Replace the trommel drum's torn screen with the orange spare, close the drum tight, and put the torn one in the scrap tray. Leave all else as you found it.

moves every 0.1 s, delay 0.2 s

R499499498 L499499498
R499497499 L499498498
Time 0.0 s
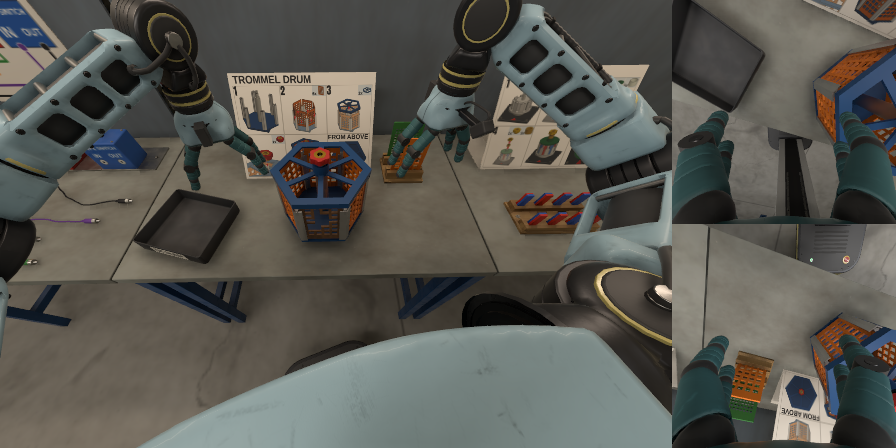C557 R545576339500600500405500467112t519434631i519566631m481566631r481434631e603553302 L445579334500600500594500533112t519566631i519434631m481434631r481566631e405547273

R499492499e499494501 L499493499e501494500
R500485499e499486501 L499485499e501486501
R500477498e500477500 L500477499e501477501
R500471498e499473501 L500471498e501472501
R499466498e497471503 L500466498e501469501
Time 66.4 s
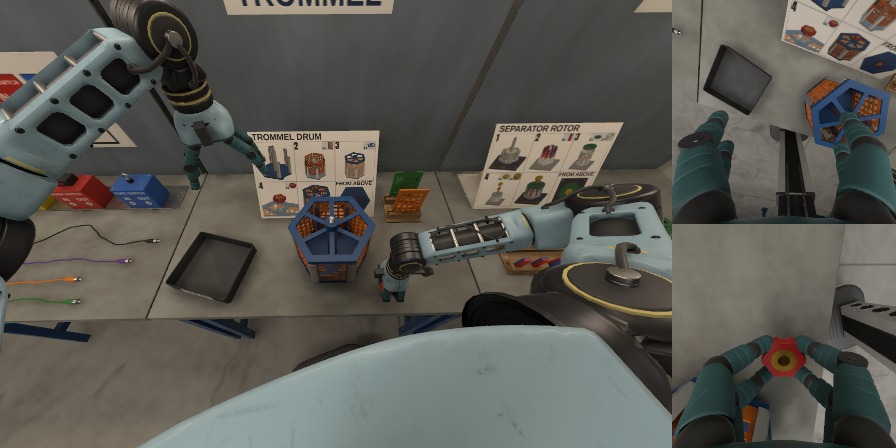C557 R537663301500600499502499400020t519482630i519519630m481518630r481481630e603570297 L445579334500600500594500533112t519566631i519434631m481434631r481566631e405546273

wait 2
R499500499
R499501499
R499502499
R500502499
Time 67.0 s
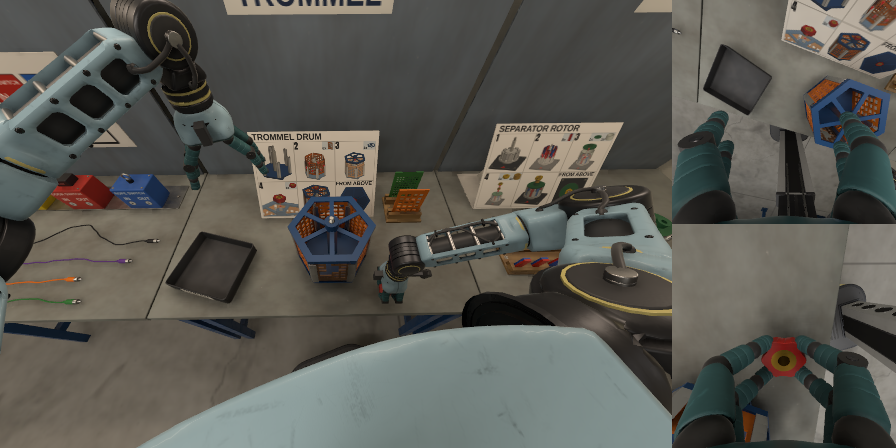C557 R537665300500600499502499400020t519482630i519519630m481518630r481481630e603571297 L445579334500600500594500533112t519566631i519434631m481434631r481566631e405546273

hold
R500501498
R500501498
R500502499
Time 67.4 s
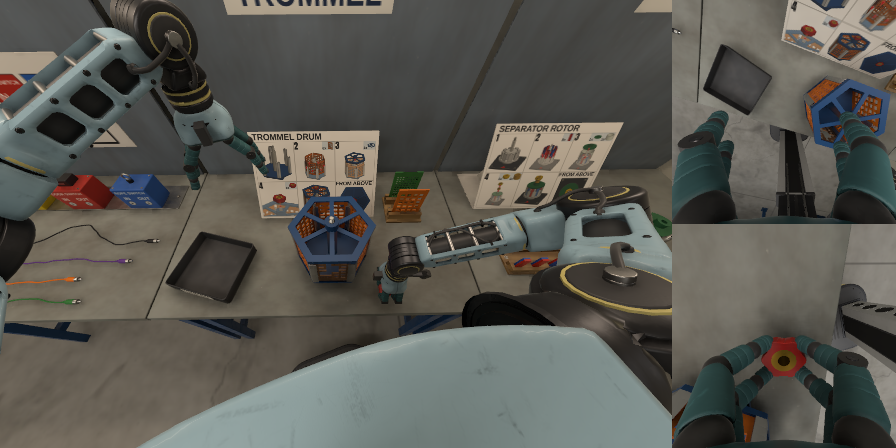C557 R537666300500600499502499400020t519482630i519519630m481518630r481481630e603572297 L445579334500600500594500533112t519566631i519434631m481434631r481566631e405546273

hold
R499501499
R499501499
R500502499
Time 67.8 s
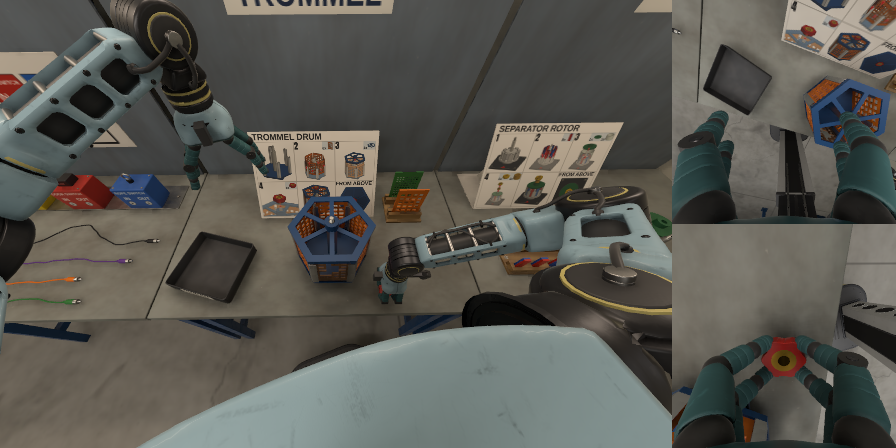C557 R537666300500600499502499400020t519482630i519519630m481518630r481481630e602572297 L445579334500600500594500533112t519566631i519434631m481434631r481566631e405546273

R500502499
R500502498
hold
R500501498
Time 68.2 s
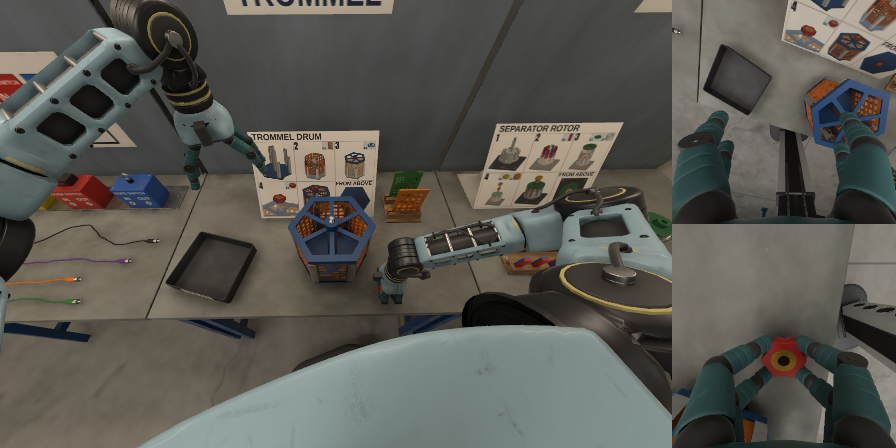C557 R537667301500600499502499400020t519482630i519519630m481518630r481481630e602572297 L445579334500600500594500533112t519566631i519434631m481434631r481566631e405546273

R500501499
R500501499
R500501499
R499501498
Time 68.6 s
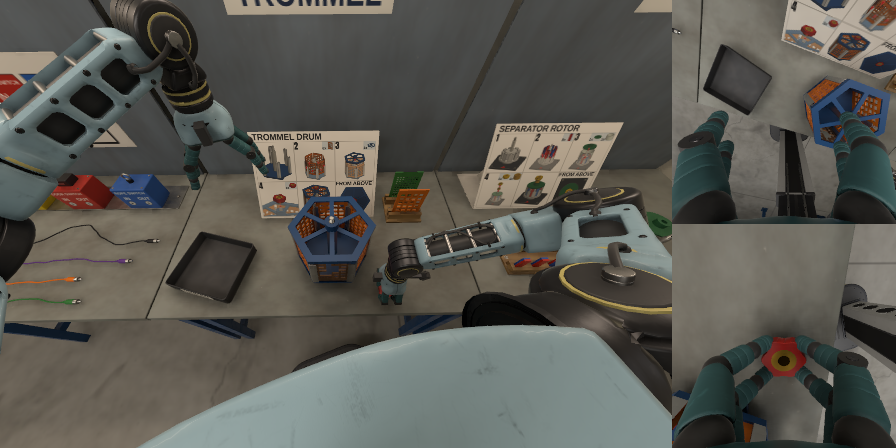C557 R537668300500600499502499400020t519482630i519519630m481518630r481481630e602573297 L445579334500600500594500533112t519566631i519434631m481434631r481566631e405546273

R499501498
R499501499
R500502499
hold
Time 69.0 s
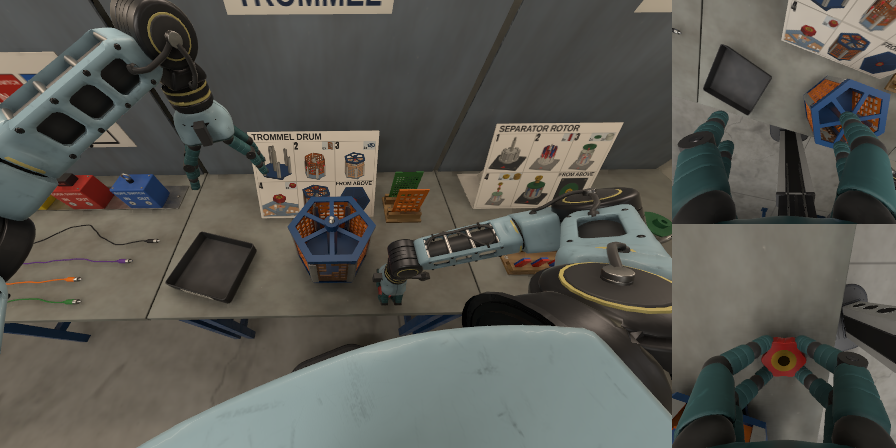C557 R537668300500600499502499400020t519482630i519519630m481518630r481481630e602573297 L445579334500600500594500533112t519566631i519434631m481434631r481566631e405546273

R500499499
hold
hold
hold
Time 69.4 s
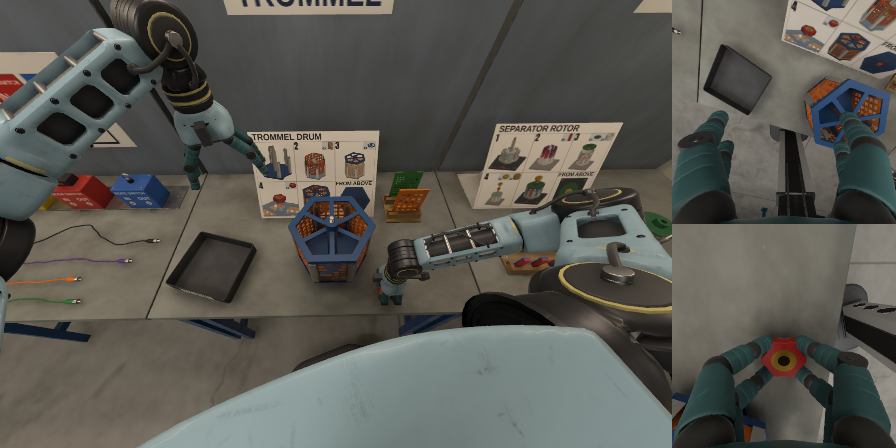C557 R537668300500600499502499400020t519482630i519519630m481518630r481482630e602573297 L445579334500600500594500533112t519566631i519434631m481434631r481566631e405546273

hold
hold
R499500499
R499501499
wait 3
R500501499
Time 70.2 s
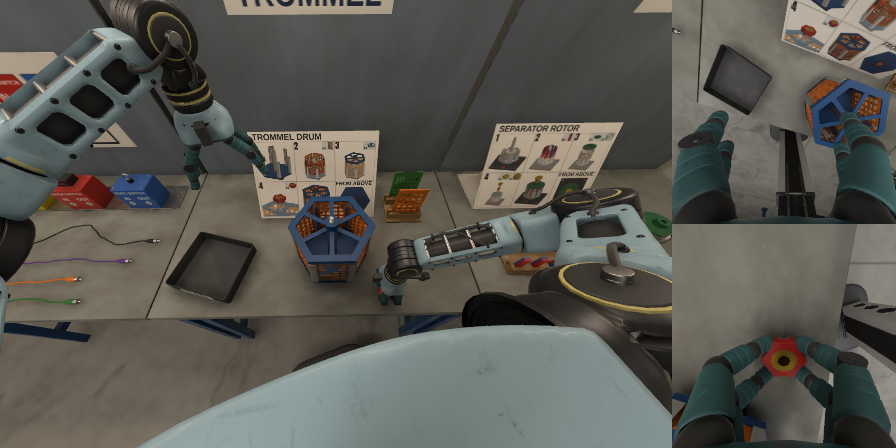C557 R537669300500600499502499400020t519482630i519519630m481518630r481482630e602573297 L445579334500600500594500533112t519566631i519434631m481434631r481566631e405546273

hold
Ri501474488m501474487r501526487
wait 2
Rt500508497i500486495m500486495r500514495
R500500499t500501500i500501500m500501500r500500501
Rt500498500i500502500m500502500r500498500
Rt500496500i500504500m500504500r500496500
Rt500490500i500509500m500510500r500490500
Rt499488500i500511500m500512500r500488500
R499496498t499492500i500508500m500509500r500492500
R499492498i500504500m500504500
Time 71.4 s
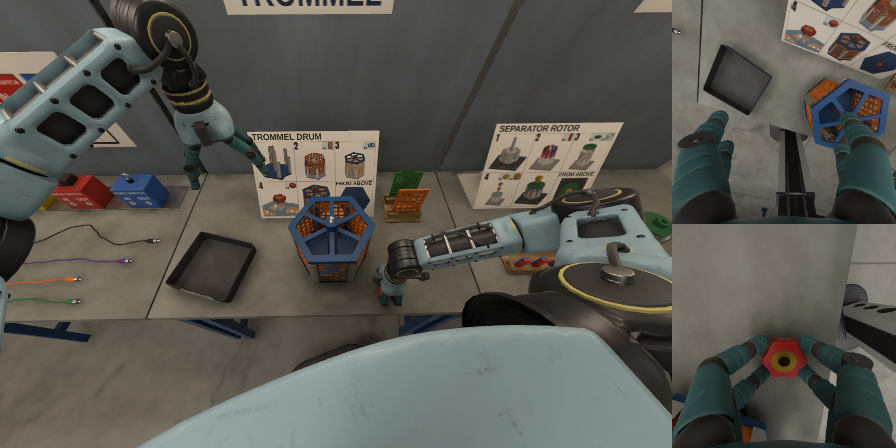C557 R537669300500600499502499400034t519475630i519525631m481525631r481475630e602573297 L445579334500600500594500533112t519566631i519434631m481434631r481566631e405546273

R500487499t500500501
R500484500r500500501
R500481500
R500481500
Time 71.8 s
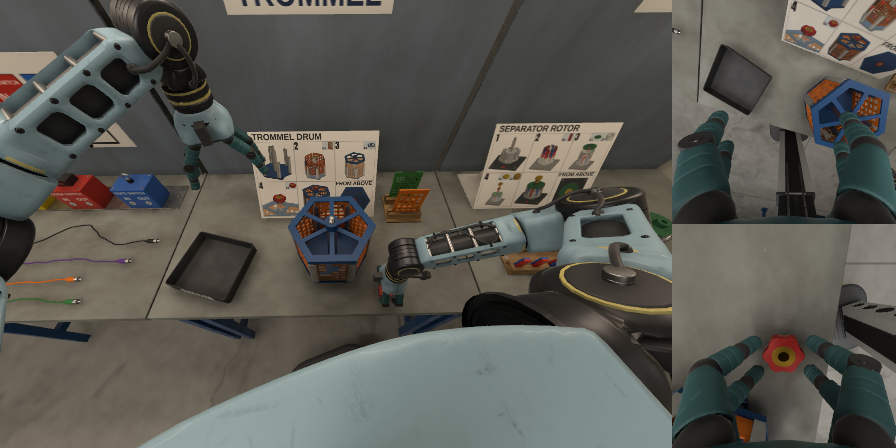C557 R537666300500600499502499400045t518469630i519531631m481531631r481469630e602572297 L445579334500600500594500533112t519566631i519434631m481434631r481566631e405546273

R500484499
R500488499
R500493499
hold
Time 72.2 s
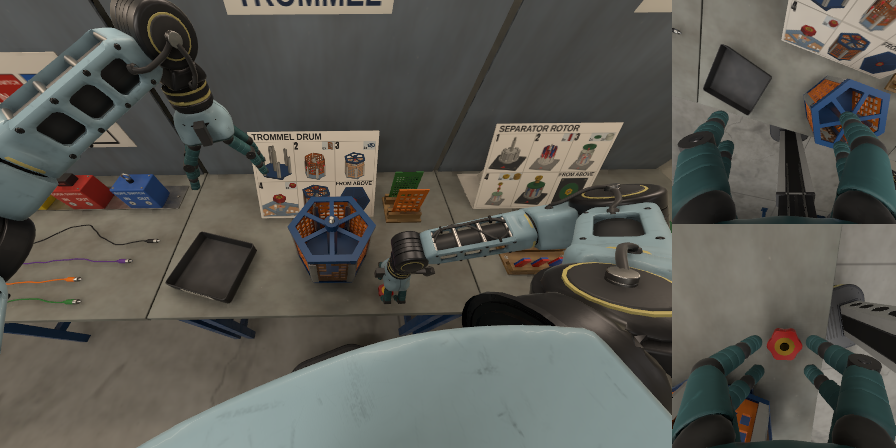C557 R537660300500600499502499400045t519470631i519531631m481531631r481469631e604569296 L445579334500600500594500533112t519566631i519434631m481434631r481566631e405546273

hold
hold
R502491501501502500500
R504483504501503500500
R506474508500505500500
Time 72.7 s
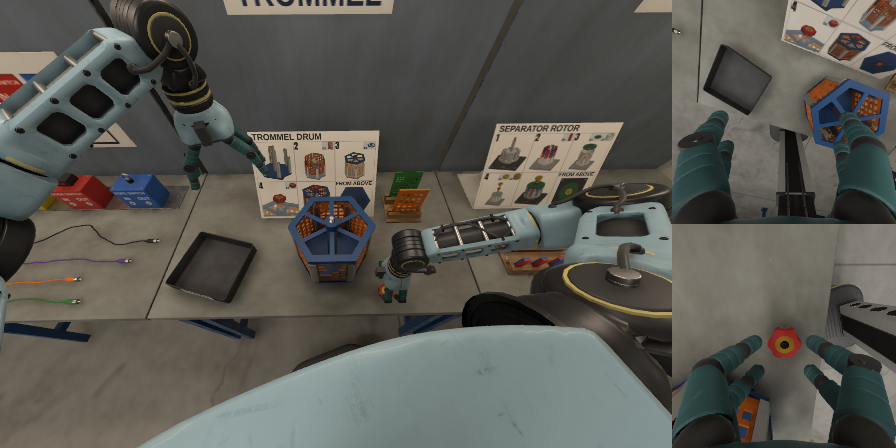C557 R537658300500600499502499400045t519470631i519531631m481531631r481469631e605568296 L445579334500600500594500533112t519566631i519434631m481434631r481566631e405546273

R507469510500506500500
R507466512500508500500
R506464514500509500500
R507464514500511500500
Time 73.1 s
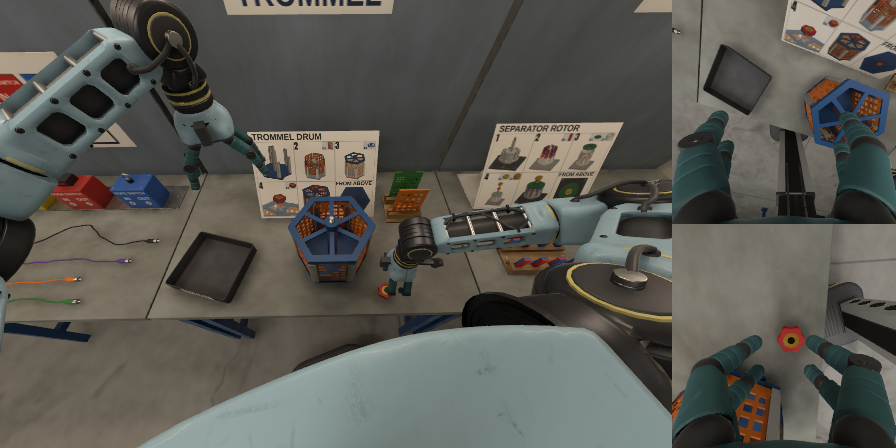C557 R539649304500600500495500400045t519470631i519531631m481531631r481469631e608564293 L445579334500600500594500533112t519566631i519434631m481434631r481566631e405546273

R508463514500512500500
R507462513500514500500
R504461514500515500500
R500463514500515500500
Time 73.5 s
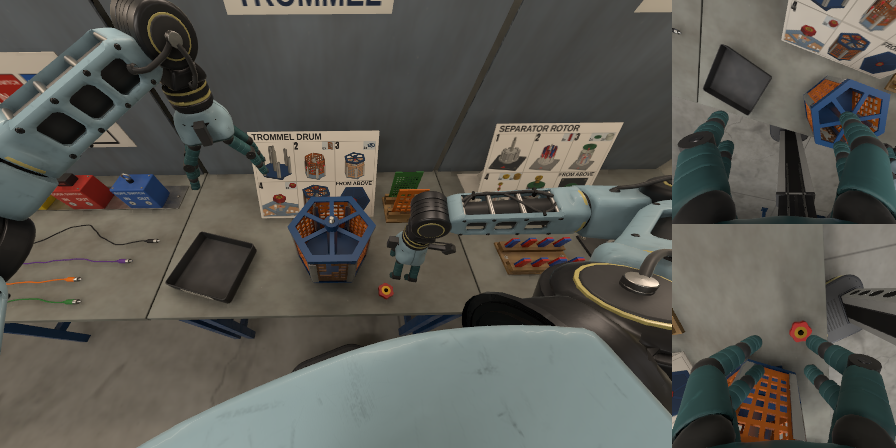C557 R542637309499600500482500402045t519470631i519531631m481531631r481469631e612558289 L445579334500600500594500533112t519566631i519434631m481434631r481566631e405546273

R495466513499516500500
R487470513499516499500
R479473513500516499500
R472475512500516500500
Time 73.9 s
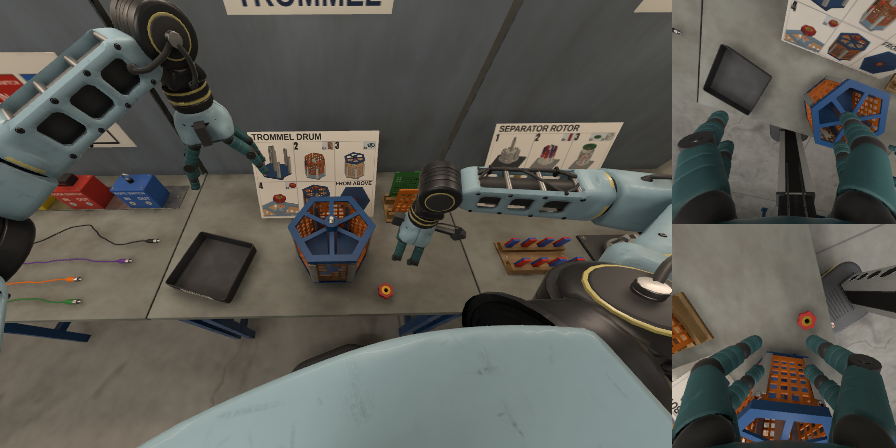C557 R542624314499600500464500407045t519470631i519531631m481531631r481469631e613555288 L445579334500600500594500533112t519566631i519434631m481434631r481566631e405547273

R469476509500516500500
R469478509500516500500e474503530
R468480510500516500500e473499530
R467483511500516500500e471500529
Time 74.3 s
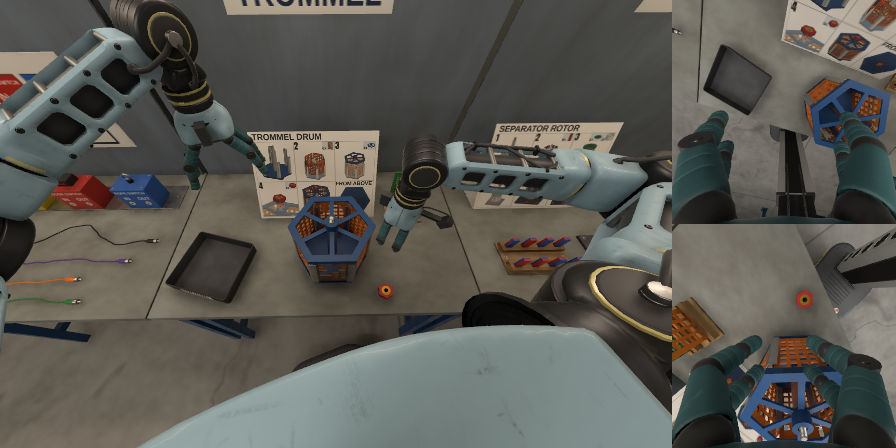C557 R533615318500600500446499416045t519470631i519531631m481531631r481469631e607556296 L445579334500600500594500533112t519566631i519434631m481434631r481566631e405546273

R466485512500515500500
R465491512501514500500
R464496511501513501500
R464500511501512501500
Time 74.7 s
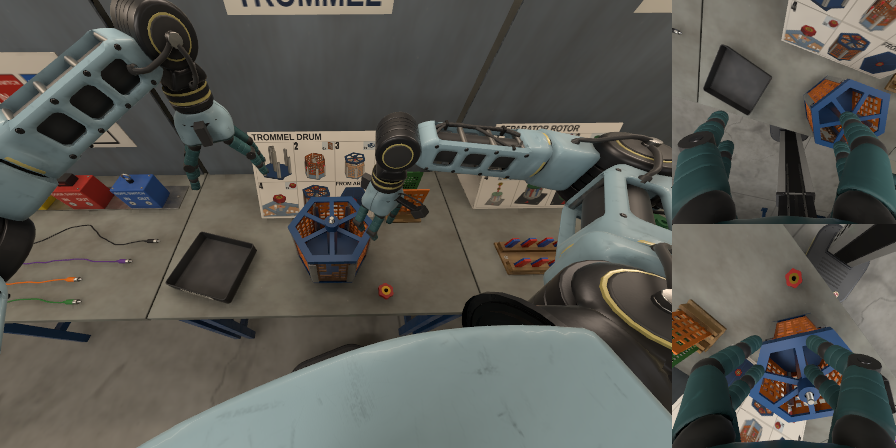C557 R521610323500600499431499427045t519470631i519531631m481531631r481469631e598557306 L445579334500600500594500533112t519566631i519434631m481434631r481566631e405547273

R463502511500512501500
R464503512501511500500
R464503512501510500500
R468502510501509501500
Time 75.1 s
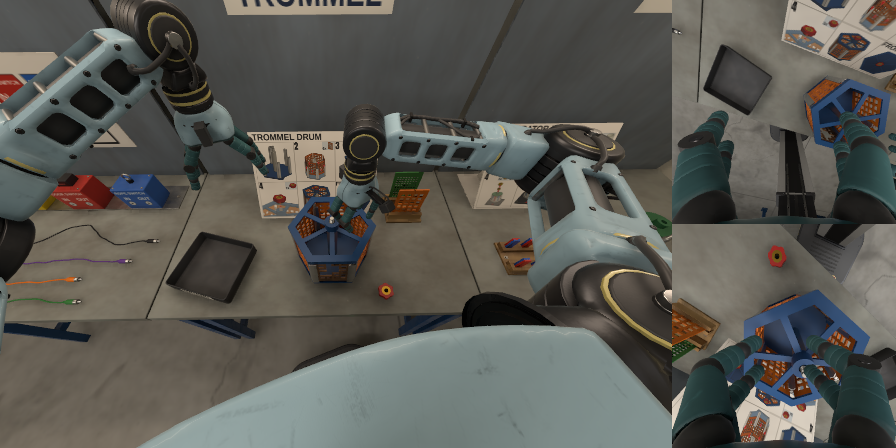C557 R509610327500600499421499439045t519470631i519531631m481531631r481469631e586559314 L445579334500600500594500533112t519566631i519434631m481434631r481566631e405547273

R474502508501508501500
R484501504
hold
hold
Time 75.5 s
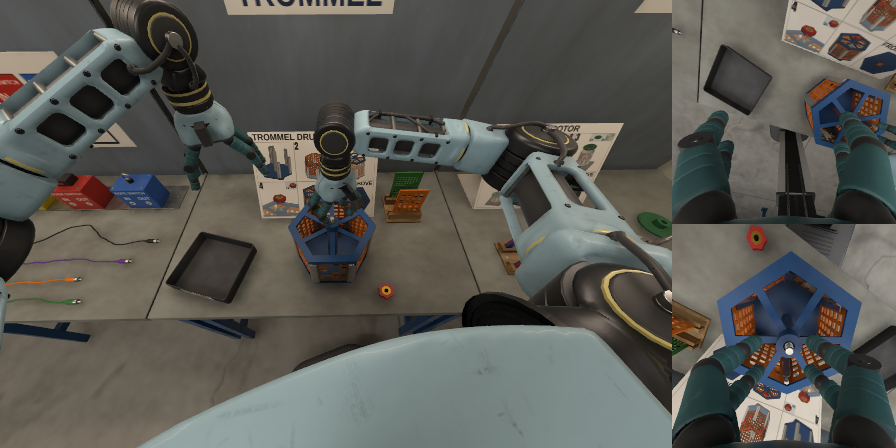C557 R498611331500600500415500448045t519470631i519531631m481531631r481469631e575560319 L445579334500600500594500533112t519566631i519434631m481434631r481566631e405547273

hold
hold
hold
R499502499t500505500i500496501m500495501r500505500
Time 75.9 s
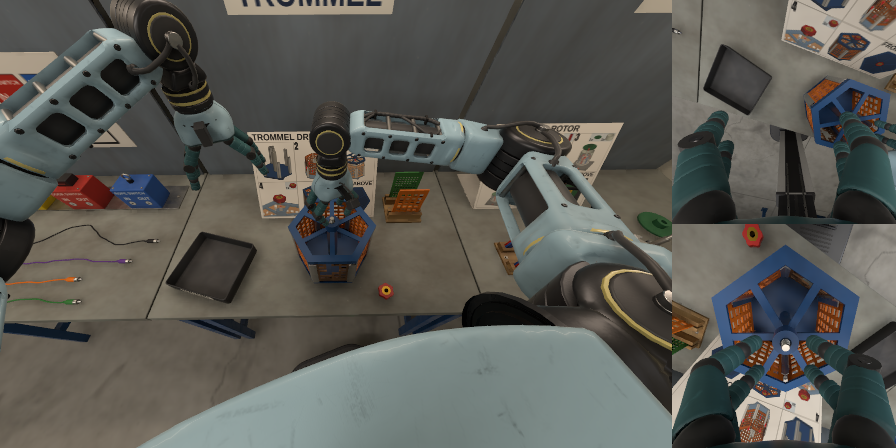C557 R497611332500600500414500448045t519470631i519531631m481531631r481469631e573560319 L445579334500600500594500533112t519566631i519434631m481434631r481566631e405547273

R498504498
R498508498t500505500i500496501r500506500
R499511498t500501500i500499500m500498500r500502500
R500514499t500507499i500491498m500490498r500510498
R500514499t500501500i500497500m500498500r500502500
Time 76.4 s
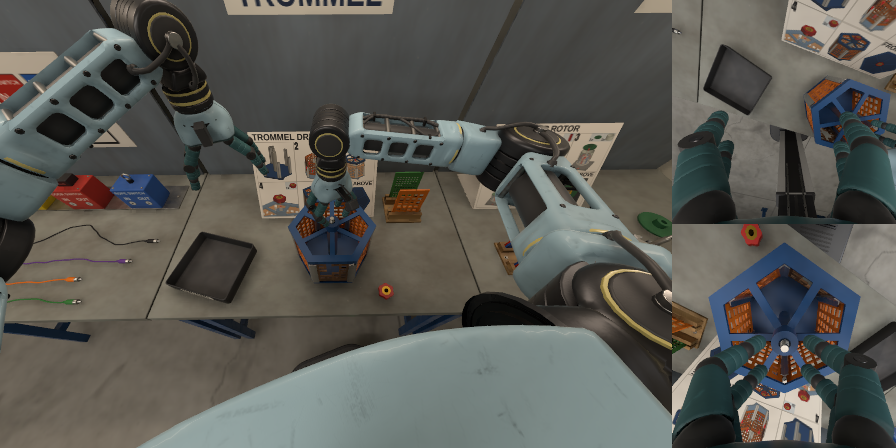C557 R497612332500600500414500448037t519474631i519527631m481527632r481473631e573561319 L445579334500600500594500533112t519566631i519434631m481434631r481566631e405547273

R500514499i500498500m500499500
R499513498
R499513497r500498500
R499513498
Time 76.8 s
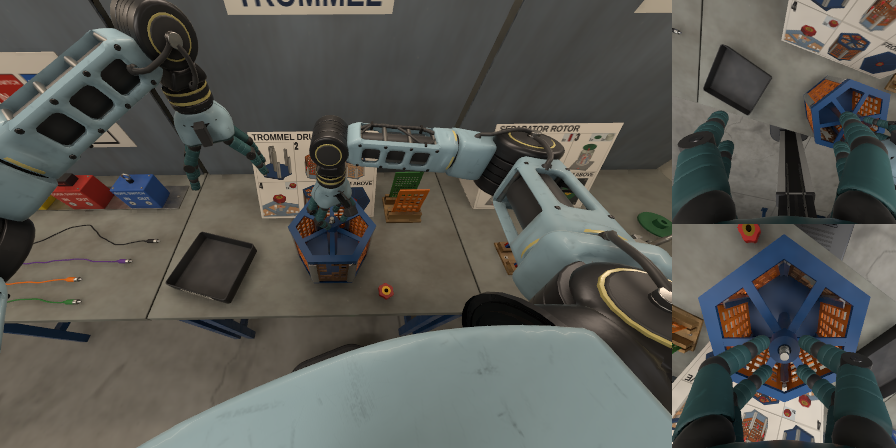C557 R496617332500600500414500448030t519477631i519523631m481523631r481478631e572563319 L445579334500600500594500533112t519566631i519434631m481434631r481566631e405547273

R499511498
R500509498
hold
hold
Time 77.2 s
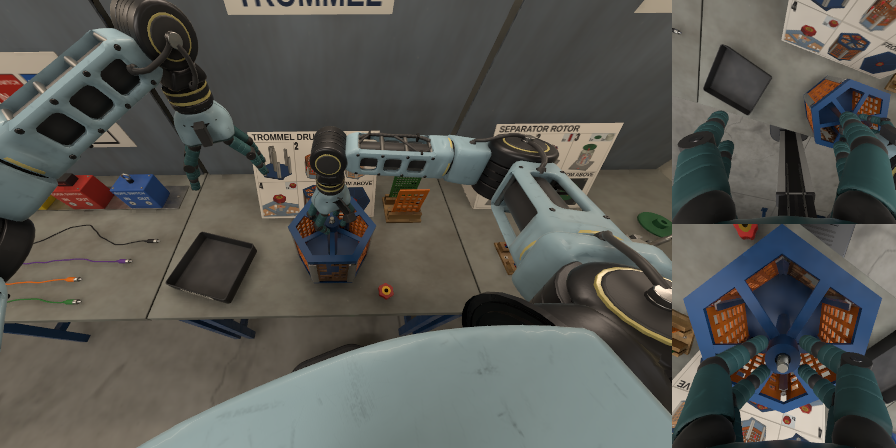C557 R496622331500600500414500448032t519476631i519524631m481524631r481476631e572565318 L445579334500600500594500533112t519566631i519434631m481434631r481566631e405547273

hold
hold
Rt500505500i500495500m500495500r500505500
hold
Rt500506500i500495500m500494500r500505500
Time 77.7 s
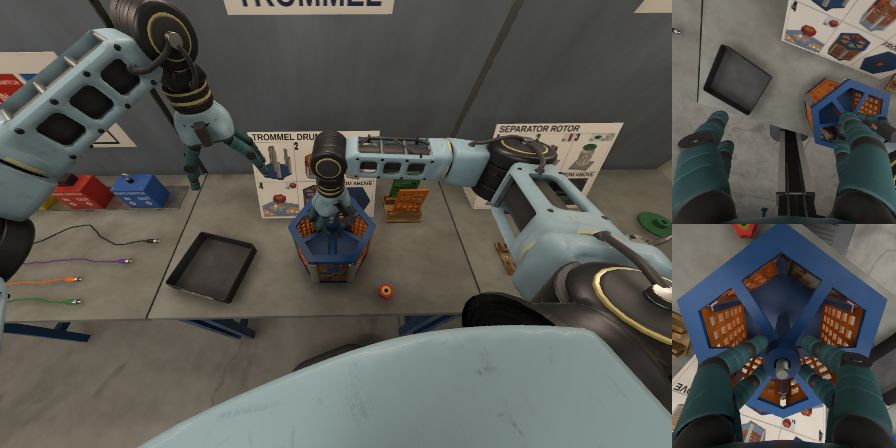C557 R496623331499600500414500448032t519476631i519524631m481524631r481476631e572566318 L445579334500600500594500533112t519566631i519434631m481434631r481566631e405547273

Rt500506500i500495500m500494500r500505500
Rt500506500i500495500m500495500r500505500
Rt500500499i500495500m500494500r500505500
Ri500498500m500499500r500499500
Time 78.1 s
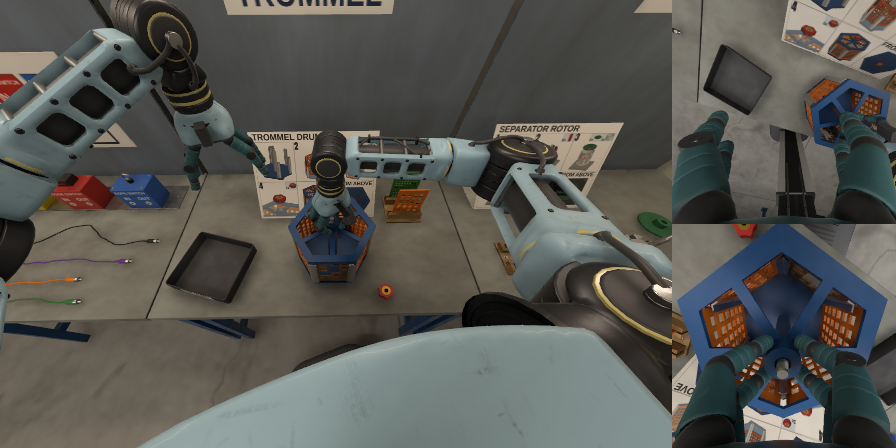C557 R496623331499600500414500448019t519482632i519518631m481517631r481481631e572565318 L445579334500600500594500533112t519566631i519434631m481434631r481566631e405547273

Rt500509497i500488496m500487495r500512496
Rt500518493i500479490m500477489r500523489
Ri500479490r500524489
hold
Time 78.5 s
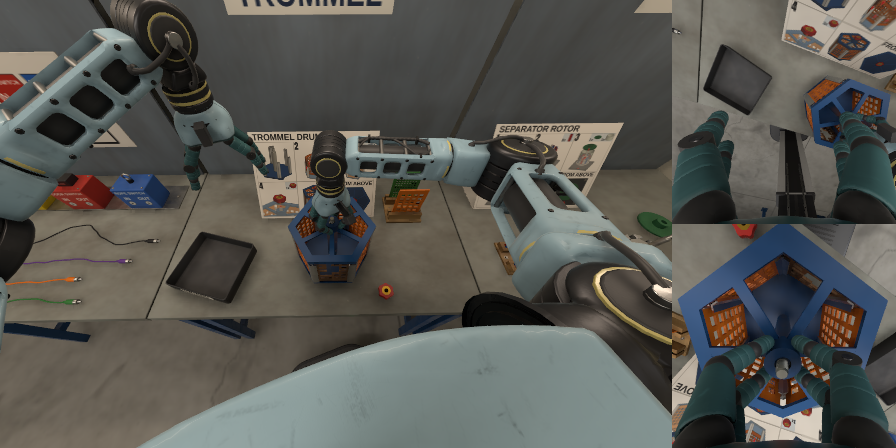C557 R496623331499600500414500448017t519482631i519516631m481516632r481482632e572566318 L445579334500600500594500533112t519566631i519434631m481434631r481566631e405547273

Ri500480490
Rt499514495
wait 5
Rt499514494i500479489m500478489r500522489
hold
Rt499515494i500478489m500477488r500523489
hold
hold
Rr500524488
hold
hold
R499497499
R499495498e498495502
R499493498
R499491498t499517492i501475486m501474486r501526486
R499491498t499519491i501472484m501471484r501529484
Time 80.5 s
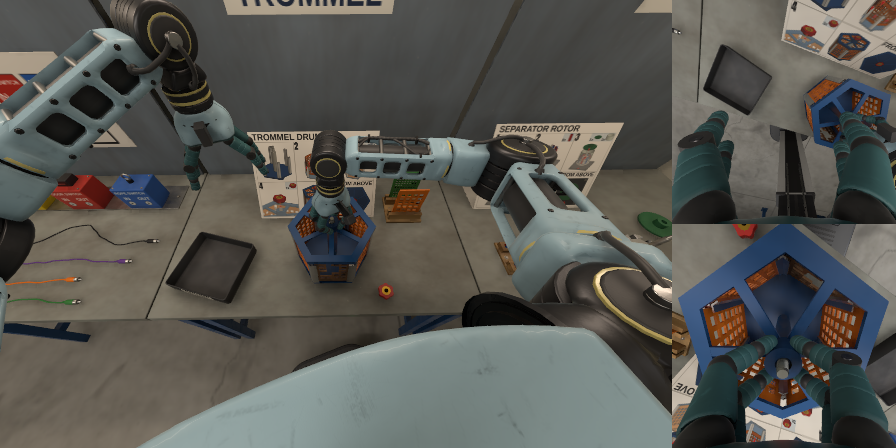C557 R496623331500600500414500448012t519486630i519514630m481514631r481485631e572565318 L445579334500600500594500533112t519566631i519434631m481434631r481566631e405547273

R499490498m501471483
R499490499i501472484m501471483r501530484
R499490499m501471483
R500491499
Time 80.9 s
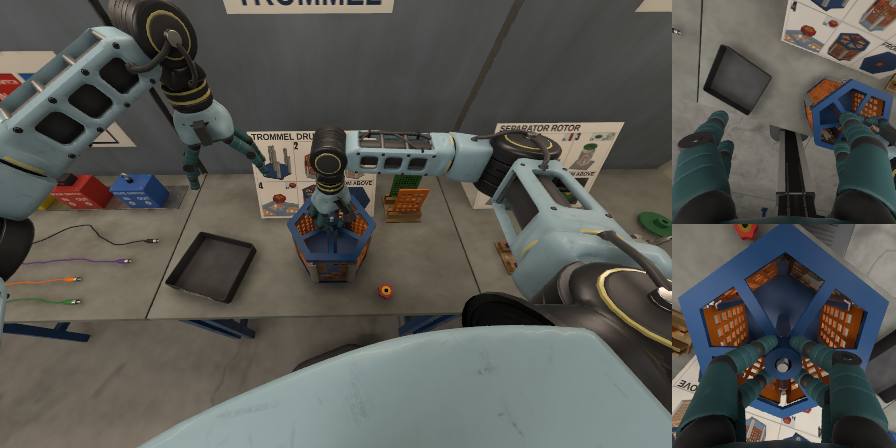C557 R496620331499600500414500448012t519486630i519514630m481513631r481485630e572563319 L445578334500600500594500533112t519566631i519434631m481434631r481566631e405546273

R500491499
R500492498
R499492498
R500492498
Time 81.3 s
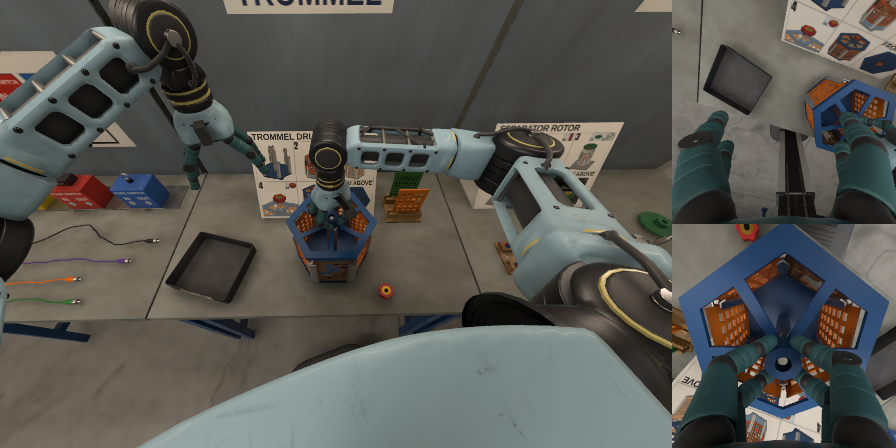C557 R496618331499600500414500448012t519486630i519514630m481513631r481485630e572562319 L445578334500600500594500533112t519566631i519434631m481434631r481566631e405546273

R500491499
R500491499
R500490499
R500490498
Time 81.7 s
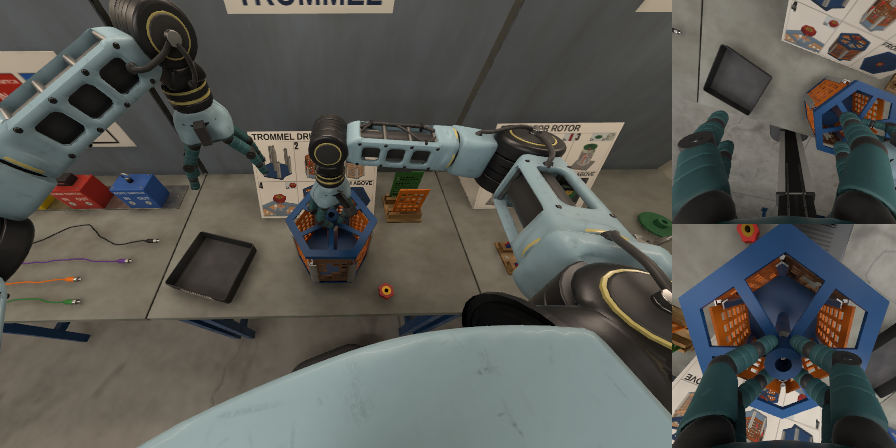C557 R496615331499600500414500448012t519486630i519514630m481513631r481485630e572561319 L445578334500600500594500533112t519566631i519434631m481434631r481566631e405546273

R500491498
R500491498
R500491499i501471483m501471483r501529483
R500491499
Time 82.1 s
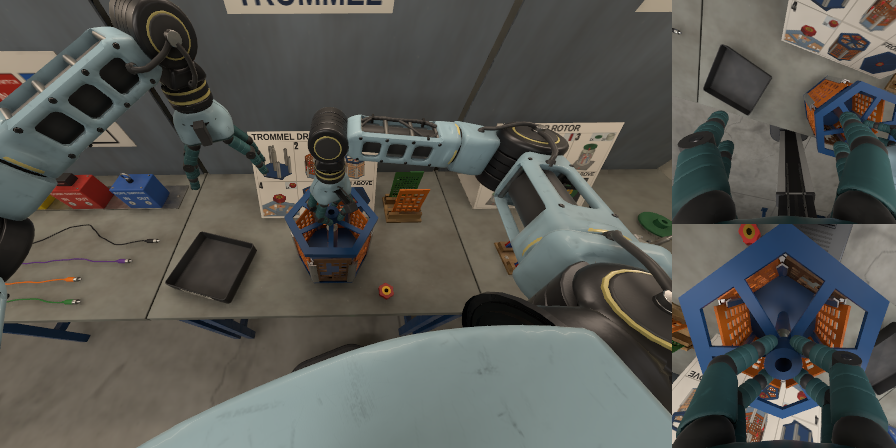C557 R496613331499600500414500448012t519486630i519514630m481513631r481485630e572560319 L445578334500600500594500533112t519566631i519434631m481434631r481566631e405546273

R501491499
R501491498
R501491498
R500492498i501471483m501471483r501529483
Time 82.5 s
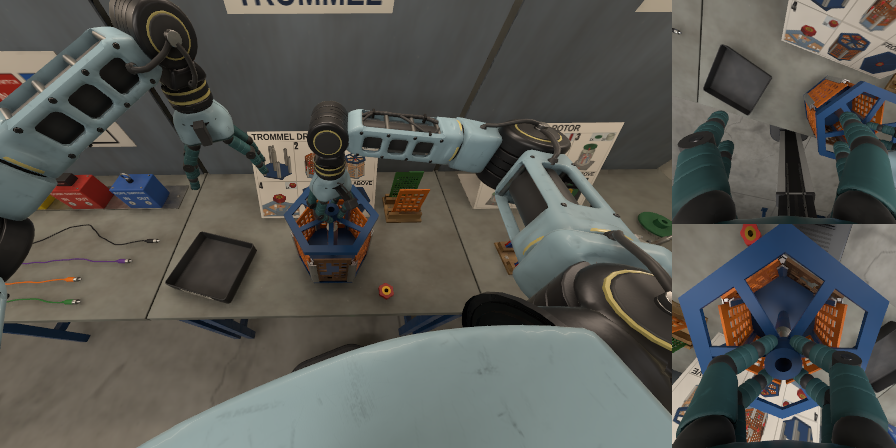C557 R496610331499600500414500448012t519486630i519514630m481513631r481485630e572560319 L445578334500600500594500533112t519566631i519434631m481434631r481566631e405546273

R499492498i501471483m501471483r501529483
R499492498i501471483m501471483r501529483
R500491498i501471483m501471483r501529483
R500491499i501471483m501471483r501529483
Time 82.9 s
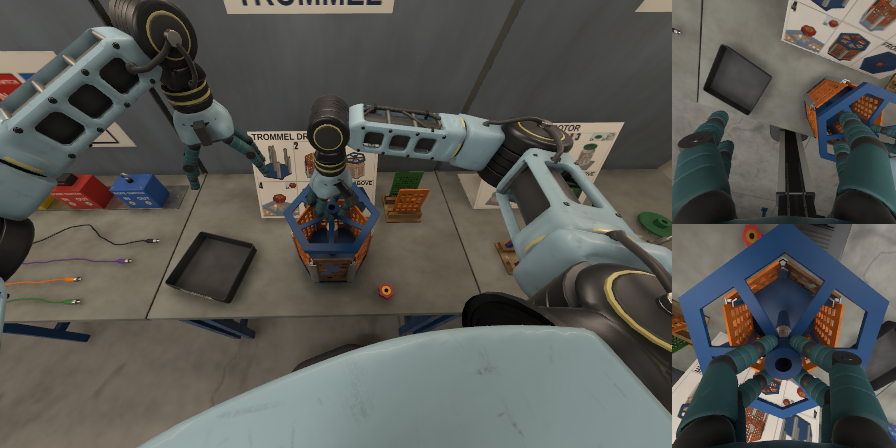C557 R496608331499600500414500448012t519486630i519514630m481513631r481485630e572559319 L445578334500600500594500533112t519566631i519434631m481434631r481566631e405546273

R500492499i501471483m501471483r501529483
R500492499i501471483m501471483r501529483
R500492499i501471483m501471483r501529483
R500493499t498518492i501471483m501471483r501529484
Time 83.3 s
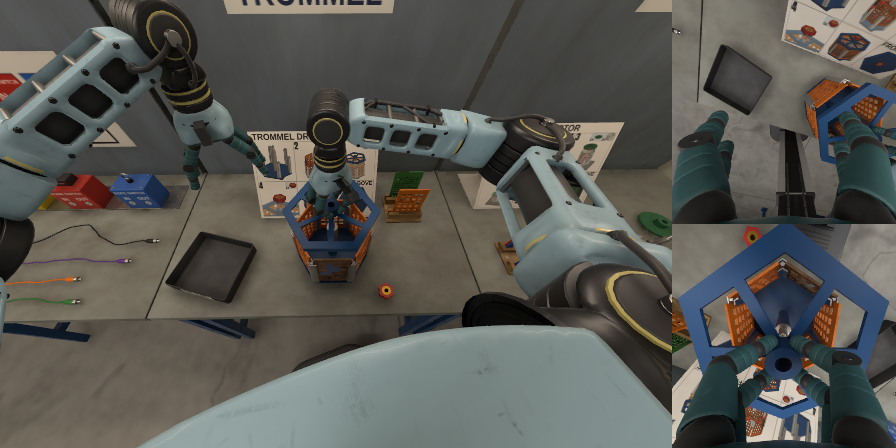C557 R496605331499600500414500448012t519486630i519514630m481513631r481485630e572558320 L445578334500600500594500533112t519566631i519434631m481434631r481566631e405546273

Ri501471483m501471483r501529484
R500497499i502471483m502471483r502529483
Ri502471483m502471483r502529483
Ri502471483m502471483r502529483
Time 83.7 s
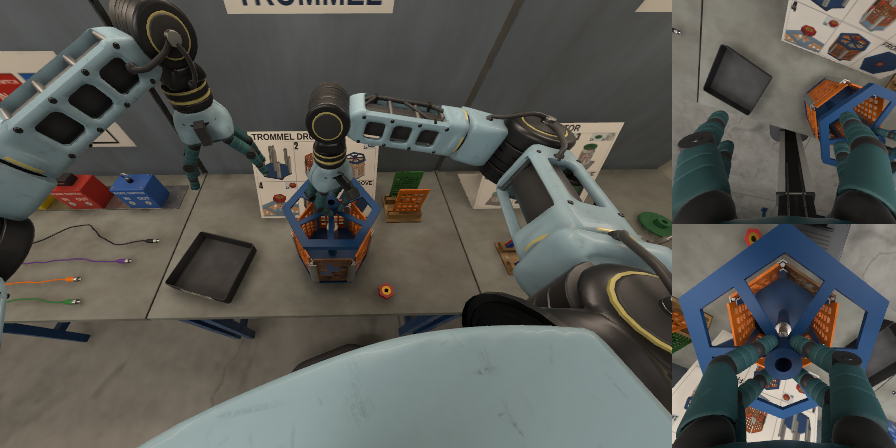C557 R496603331499600500414500448012t519486630i519514630m481513631r481485630e572557320 L445578334500600500594500533112t519566631i519434631m481434631r481566631e405546273

Ri502471483m502471483r502529484
R504499499i502471483m502471483r502529484
R512499498i502471483m502471483r502529483
R522499498i502471483m502471483r502529483
R530497498i502471483m502471483r502529483
R535497498i502471483m502471483r502529483
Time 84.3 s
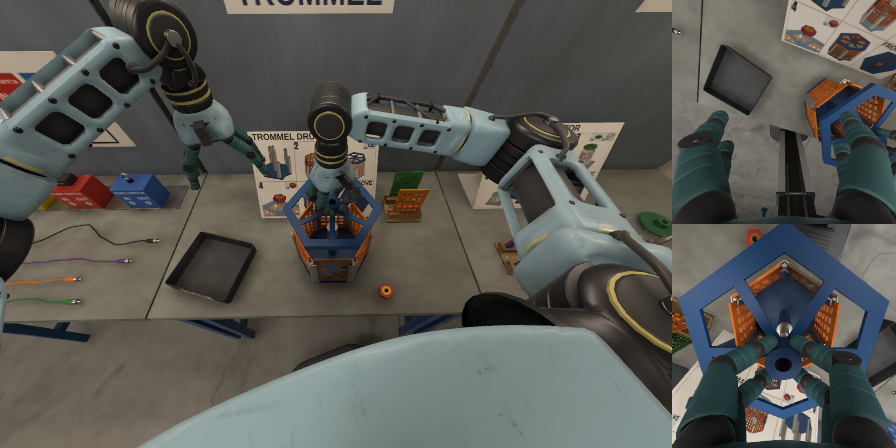C557 R498604331499600500414500448012t519486630i519514630m481514631r481485630e573557319 L445578334500600500594500533112t519566631i519434631m481434631r481566631e405546273

R537497497i502471483m502471483r502529483
R538498497i502471483m502471483r502529483
R539499497i502471483m502471483r502529483e534493481
R540499497i502471483m502471483r502529484
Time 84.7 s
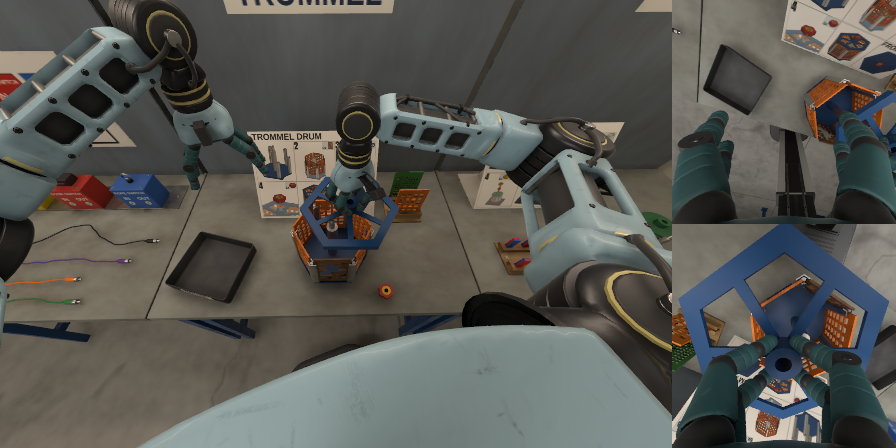C557 R509603331499600501414499448012t519486630i519514630m481514631r481485630e584557315 L445578334500600500594500533112t519566631i519434631m481434631r481566631e405546273

R540499496i502471483m502471483r502529484
R539498496i502471483m502471483r502529483
R539499497i502471483m502471483r502529483
R539499498i502471483m502471483r502529483
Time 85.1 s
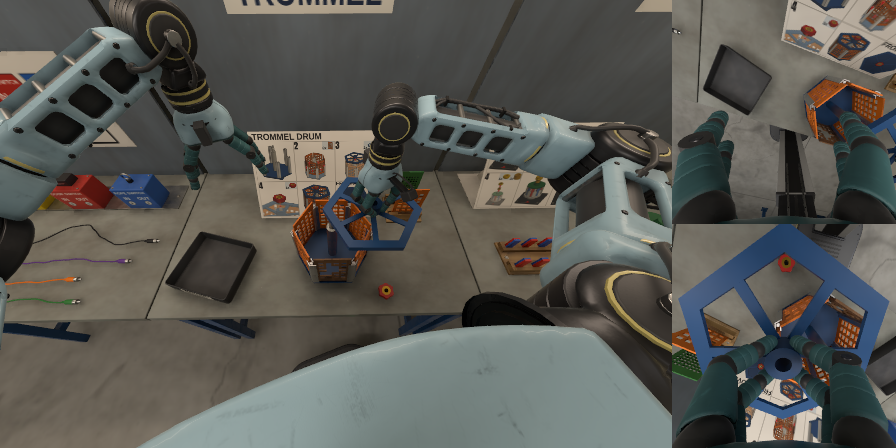C557 R521603330499600501414499448012t519486630i519514630m481514631r481485630e596555307 L445578334500600500594500533112t519566631i519434631m481434631r481566631e405546273

R539498498i502471483m502471483r502529483
R538499498i502471483m502471483r502529483
R538502497i502471483m502471483r502529483
R537505496i502471483m502471483r502529483
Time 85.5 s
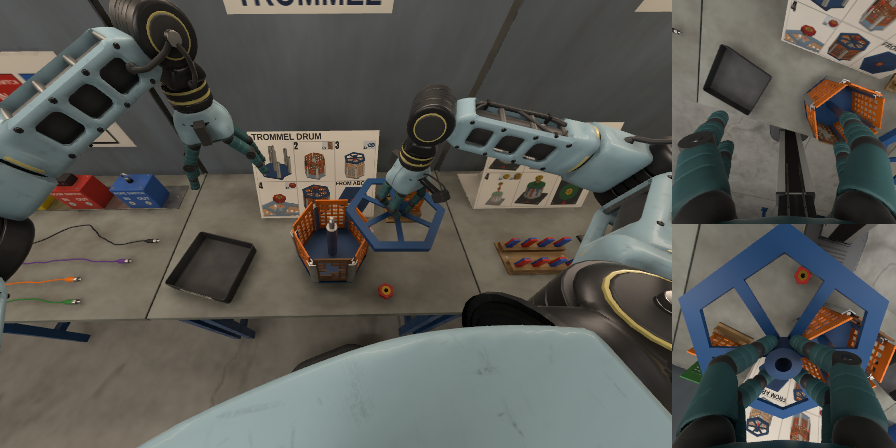C557 R537604330499600500414499448012t519486630i519514630m481514631r481485630e607553297 L445578334500600500594500533112t519566631i519434631m481434631r481566631e405546273

R536507495i502471483m502471483r502529483
R535508495i502471483m502471483r502529483
R535510494i502471483m502471483r502529483
R532509495i502471483m502471483r502529483
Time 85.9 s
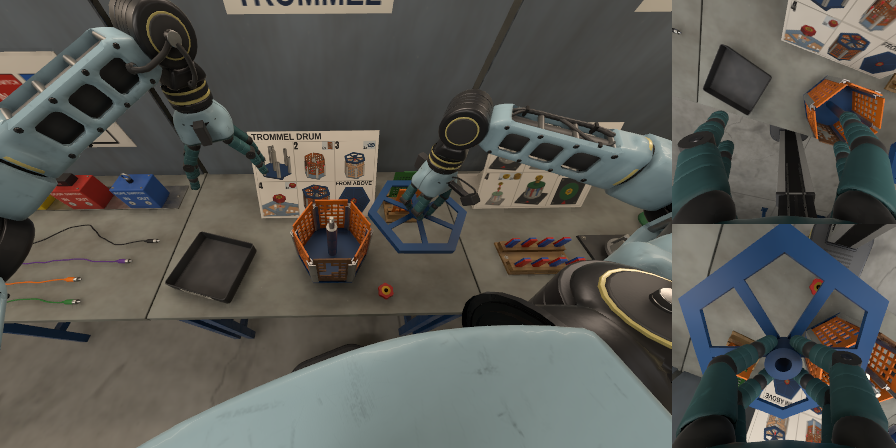C557 R550606329499600500414499448012t519486630i519514630m481514631r481485630e614551286 L445578334500600500594500533112t519566631i519434631m481434631r481566631e405546273

R528507496i502471483m502471483r502529483
R520503498i502471483m502471483r502529483
Ri502471483m502471483r502529483
R503499499i502471483m502471483r502529484
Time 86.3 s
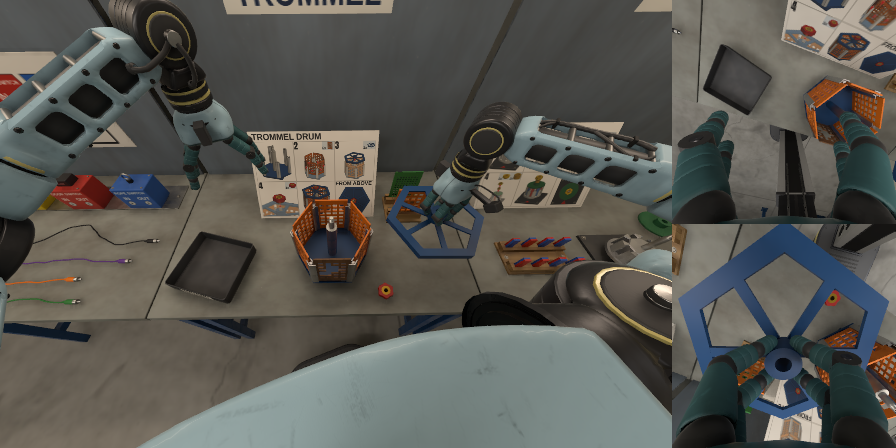C557 R561609328499600500414499448012t519486630i519514630m481514631r481485630e618548276 L445578334500600500594500533112t519566631i519434631m481434631r481566631e404546273

Ri502471483m502471483r502529484
Ri502471483m502471483r502529484
Ri502471483m502471483r502529484
Ri502471483m502471483r502529484
Ri502471483m502471483r502529484
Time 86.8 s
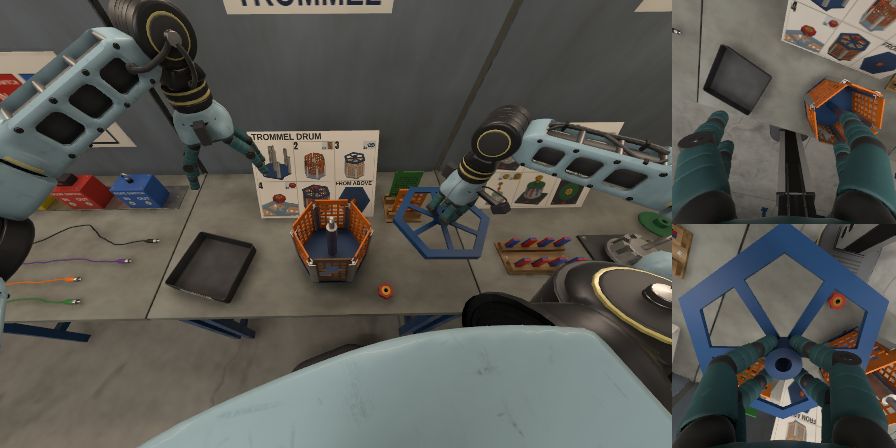C557 R564610328499600500414500448012t519486630i519514630m481514631r481485630e619548274 L445578334500600500594500533112t519566631i519434631m481434631r481566631e405546273

R499497498i502471483m502471483r502529484
Ri502471483m502471483r502529484
Ri502471483m502471483r502529484
R499498498i502471482m502471482r502529483
Ri502471482m502471482r502529483
Ri502471483m502471483r502529484
R499500498i502471483m502471483r502529483
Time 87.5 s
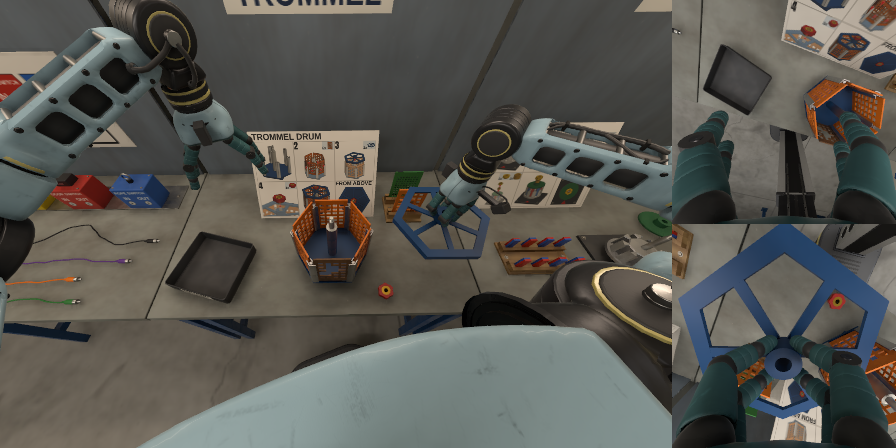C557 R564610328499600500414500448012t519486630i519514630m481514631r481485630e619548274 L445578334500600500594500533112t519566631i519434631m481434631r481566631e405546273

R502506499i502471483m502471483r502529483
R505514499i502471483m502471483r502529483
R508524500i502471483m502471483r502529483
R509530500i502471483m502471483r502529483
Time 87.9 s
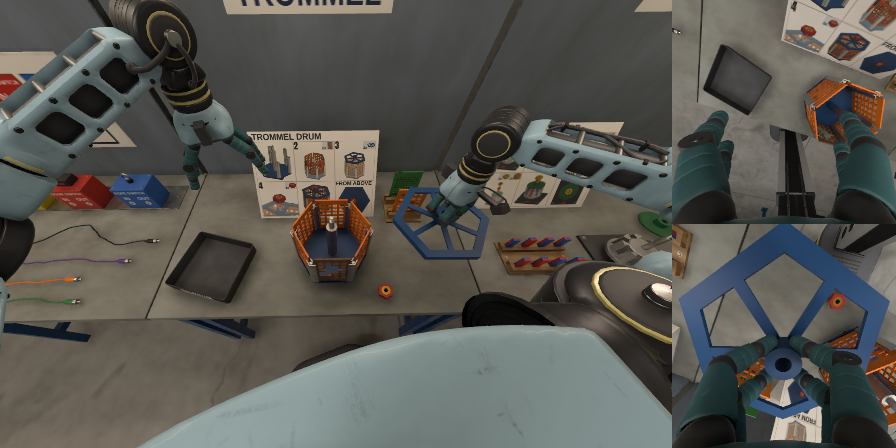C557 R564611328499600500414500448012t519486630i519514630m481513630r481485630e619548274 L445578334500600500594500533112t519566631i519434631m481434631r481566631e405546273

R507534499i502471483m502471483r502529483
R504536498i502471483m502471483r502530483
R502537497i502471483m502471483r502530483
R501538496i502471483m502471483r502530483
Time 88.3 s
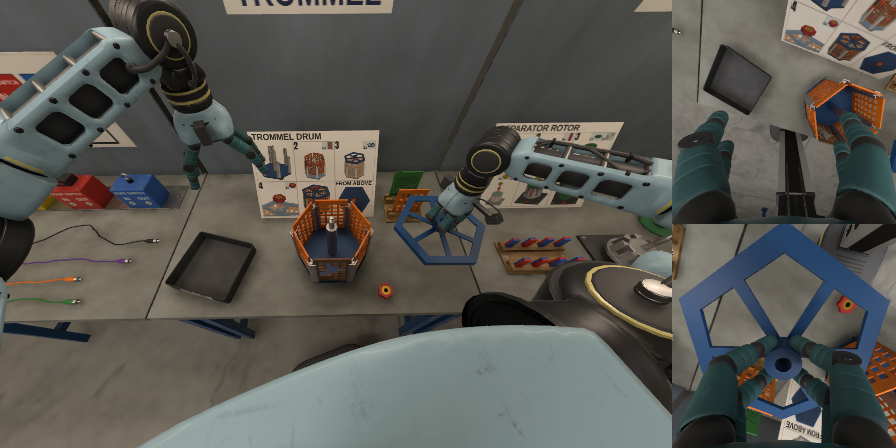C557 R567621329499600500414499448012t519486630i519514630m481513630r481485630e619548274 L445578334500600500594500533112t519566631i519434631m481434631r481566631e404546273

R500539496i502471483m502471483r502530483
R499539496i502471483m502471483r502530483
R499540498i502471483m502471483r502530483
R499539500t498518493i502471483m502471483r502530483
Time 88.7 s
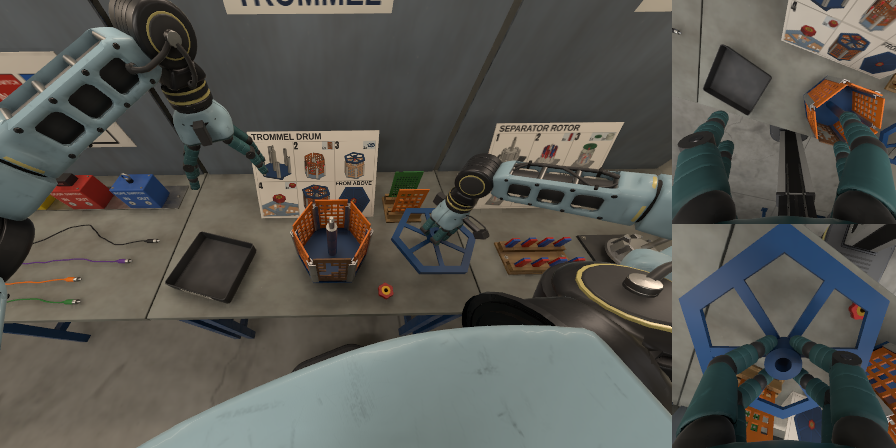C557 R568635328499600500414499448012t519486630i519514630m481513630r481485630e618550277 L445578334500600500594500533112t519566631i519434631m481434631r481566631e405546273

R500539500i502471483m502471483r502530483
R500536499i502471483m502471483r502530483
R499531498t499518492i502471483m502471483r502530483
R498524498i502471483m502471483r502530483
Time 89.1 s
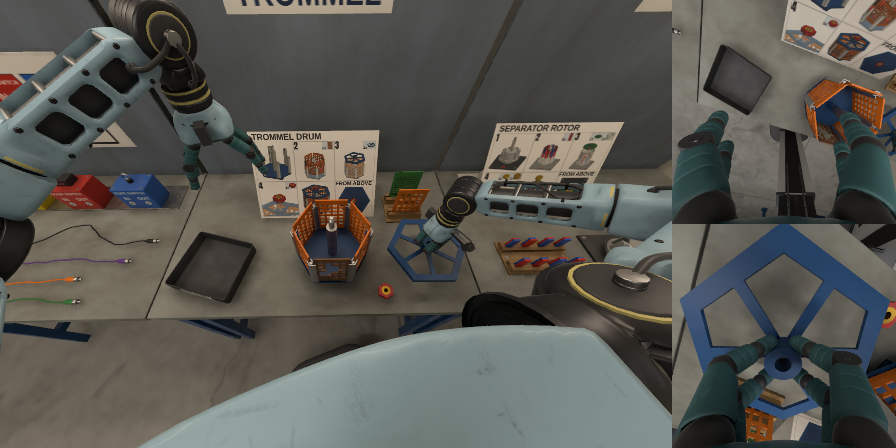C557 R568650328499600500414499448012t519486631i519514630m481513630r481485630e615555283 L445578334500600500594500533112t519566631i519434631m481434631r481566631e404546273

R498515498i502471483m502471483r502530483
Ri502471483m502471483r502530483
Ri502471483m502471483r502530483
Ri502471483m502471483r502530483
